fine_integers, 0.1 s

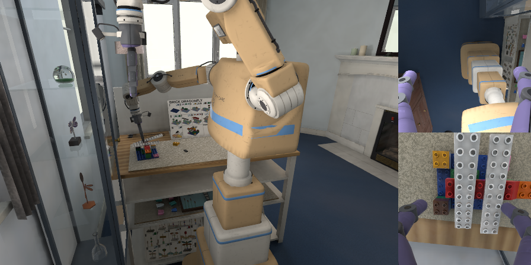R 412 -545 128, -14 -2 -99, -9 100 0, 100, tips 0 -59 146, 0 58 147. L 397 182 546, 4 0 -100, 0 -100 0, 126, tips 0 75 146, 0 -74 147. Base. Camera 372 804 641, -22 -91 -35, -97 24 -1
41180,-54454,12796,1339,-29939,144,9982,0,-5863,14597,0,5779,14668,39739,18239,54571,-31399,4,-687,12610,0,7454,14602,0,-7407,14654,0,0,0

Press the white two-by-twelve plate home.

38501,-54757,12282,1313,-29222,155,8462,0,-5363,14597,0,4579,14668,39737,18240,54578,-31403,1,-688,12610,0,7454,14602,0,-7407,14654,-3,0,1
